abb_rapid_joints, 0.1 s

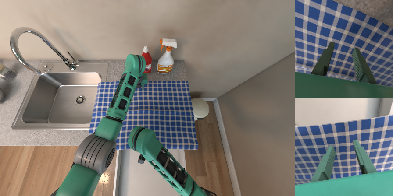R joints -45 -19 25 109 115 153 151, 258 16 203, 1 0 -100, -15 99 0, 46. L joints -18 24 38 34 139 120 -16, 573 57 201, -1 1 -100, 12 -99 -1, 45. Torso joints 478. Base. Head 0 69. Camera 256 0 845, 36 0 -93, 0 -100 0
T_ROB_R: MoveAbsJ [-44.5,-18.6,24.5,108.9,115.1,153.2,151.1], vmax, fine, tool0;
T_ROB_R: g_MoveTo 45.5;
T_ROB_L: MoveAbsJ [-17.5,23.8,38.4,33.8,138.8,119.7,-16.4], vmax, fine, tool0;
T_ROB_L: g_MoveTo 44.9;
Set_torso [478.4];
Set_base [0.0,0.0,0.0];
Set_head [-0.1,68.8];

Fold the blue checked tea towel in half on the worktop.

T_ROB_R: MoveAbsJ [-46.1,-15.1,21.8,107.7,117.2,151.3,158.2], vmax, fine, tool0;
T_ROB_L: MoveAbsJ [-18.4,32.7,31.3,28.5,142.5,113.6,-18.0], vmax, fine, tool0;
Set_base [0.1,0.0,0.0];
